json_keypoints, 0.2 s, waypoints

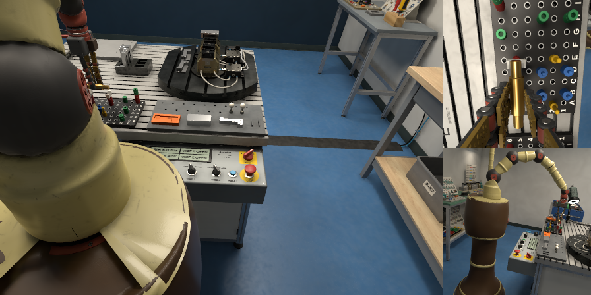R 713 119 1013, 0 1 -100, -97 23 0, 21. Base. Camera -250 -154 1505, 72 -18 -67, -21 -98 4
{"arm": {"points": [712.2, 118.3, 1132.7, 732.7, 114.5, 1012.7, 692.5, 124.0, 1012.6]}, "base": [0.0, 0.0, 0.000]}

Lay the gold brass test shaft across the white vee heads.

{"arm": {"points": [711.4, 117.8, 1128.9, 722.0, 116.4, 1008.9, 702.1, 121.1, 1008.8]}, "base": [-0.1, -0.1, 0.000]}
